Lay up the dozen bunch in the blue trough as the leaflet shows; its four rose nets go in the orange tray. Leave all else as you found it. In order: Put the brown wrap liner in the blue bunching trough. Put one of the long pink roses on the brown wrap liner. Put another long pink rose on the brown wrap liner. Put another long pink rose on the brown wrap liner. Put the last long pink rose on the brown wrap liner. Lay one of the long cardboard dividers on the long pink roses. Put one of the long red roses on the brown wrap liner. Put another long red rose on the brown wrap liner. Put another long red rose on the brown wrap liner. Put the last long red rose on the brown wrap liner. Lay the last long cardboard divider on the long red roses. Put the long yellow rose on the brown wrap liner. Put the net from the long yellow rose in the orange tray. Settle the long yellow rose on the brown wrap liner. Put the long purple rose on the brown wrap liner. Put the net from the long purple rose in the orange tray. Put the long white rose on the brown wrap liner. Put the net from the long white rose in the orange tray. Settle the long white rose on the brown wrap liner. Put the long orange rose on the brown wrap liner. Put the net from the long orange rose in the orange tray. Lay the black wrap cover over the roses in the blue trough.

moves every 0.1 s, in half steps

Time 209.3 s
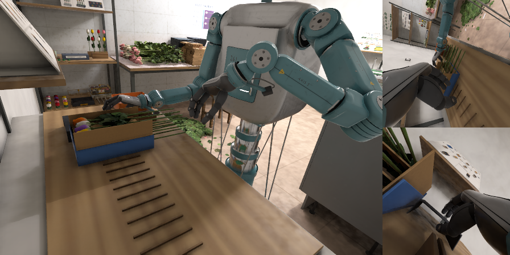C526 R420591451436562454450421463028t515525625i521568626m504569625e519570525 L511558387459587472555499416031t515476624i521430625m504430625e605540361

R472500479
R481500484t500503500i500496500m500498500
R489500490t500505500i500494500m500495500
Rt500505500i500494500
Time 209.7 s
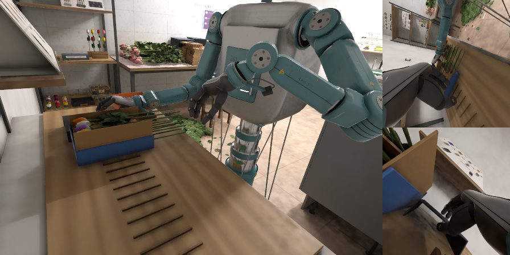C526 R416591447436562454450421463021t515528625i521564626m504565625e514569521 L511557387459587472555499416031t515476624i521430625m504430625e605540361

R498498499t500505500i500493500m500495500
Rt500505500i500493500m500495500
R500498500t500505500i500493500m500495500
Rt500500499i500498499m500495500
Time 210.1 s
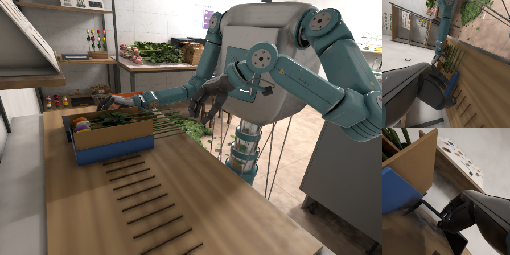C526 R415590447436562454450421463011t515533625i521558626m504560625e514569521 L511557387459587472555499416031t515476624i521430625m504430625e605540361

Rm500495500
Rt500503499i499495499m500500499
Rt501512498i499491498m500499499
Rt501519495i499488496m500497498
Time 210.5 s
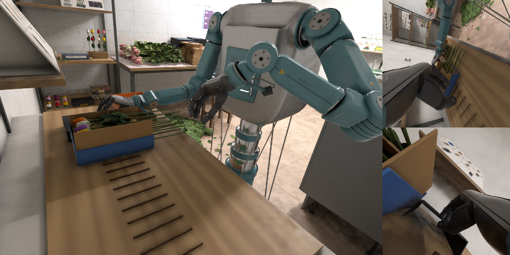C526 R416590447436562454450421463008t515533624i521556626m504557625e514569521 L511557387459587472555499416031t515476624i521430625m504430625e605540361

Rt502521493i499485494m500495498
R500504500m500494497
Rt502518494m500493497
hold
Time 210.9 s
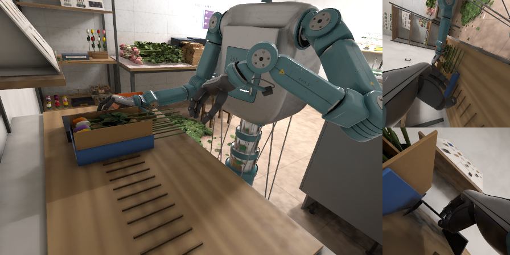C526 R416590447436561453451420464005t515536624i521556626m504558625e514569520 L511557387459587472555499416031t515476624i521430625m504430625e605540361

R500504500501500498500t501517494
hold
R502494501499500498500
R507474502499500502500
R512448505496500507500
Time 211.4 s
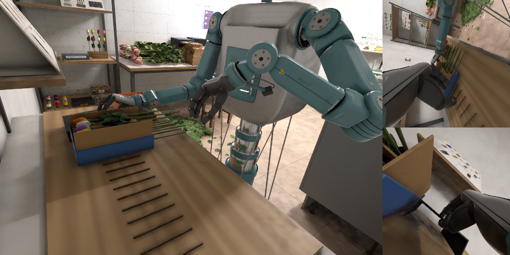C526 R416587447435559452453419465002t515538623i521555626m504556625e515570521 L511558387459587472555499416031t515476624i521430625m504430625e605540361

R517424508492498510500t501514495i498484493
R522408513490498511500
R529406517492500510500
R532406520494500510500i501490496
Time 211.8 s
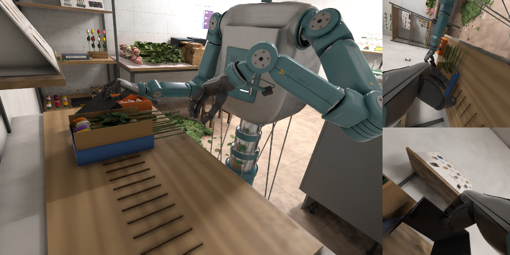C526 R421569450431551449459414470000t514542622i519548623m504553623e519570527 L511557387459587472555499416031t515476624i521430625m504430625e605540361

R533408524496500507500t503509497
R539412521496498507500m501497499
R548414508496498507500t502509497m501496498
R555428481495498505500
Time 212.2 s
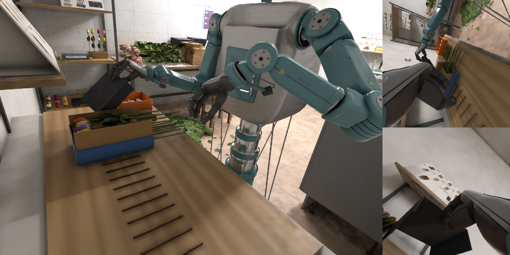C526 R429550454429546447464411472000t515542622i522549624m505554624e521570535 L511557387459587472555499416031t515476624i521430625m504430625e605540361

R558454452495496503500
R558474431497494503500
R560486420499492502500e525506446
R559492416499492502500t503511496e527504445
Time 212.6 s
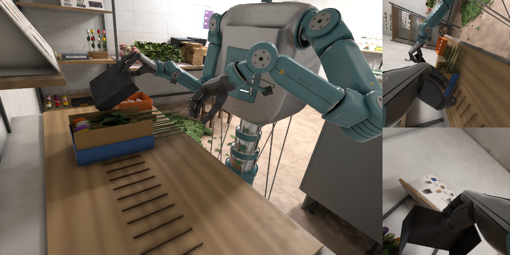C526 R442543441430543443467410473000t514542623i521547624m505553624e527572525 L511558387459587472555499416031t515476624i521430625m504430625e605540361

R555494419498492501500
R550494425498492501500e522500451
R543494437498492501500e512498466
R533494452e503498479
